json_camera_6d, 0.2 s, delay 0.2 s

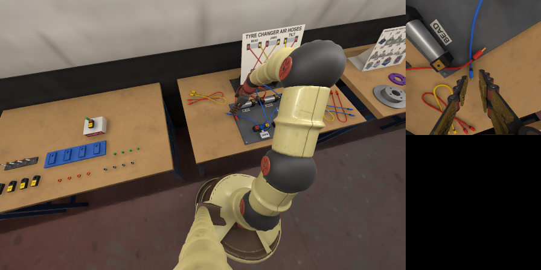R 215 -181 935, -17 36 92, -28 88 -40, 25. Base. Camera 868, 0 -42 -91
{"arm": {"position": [0.215, -0.181, 0.935], "rotation": [0.946, 0.321, 0.051, -0.276, 0.876, -0.397], "gripper": 0.025}, "base": [0.000, 0.000, 0.000]}

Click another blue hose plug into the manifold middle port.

{"arm": {"position": [0.208, -0.167, 0.990], "rotation": [0.948, 0.318, 0.014, -0.287, 0.872, -0.396], "gripper": 0.022}, "base": [0.000, 0.000, 0.000]}
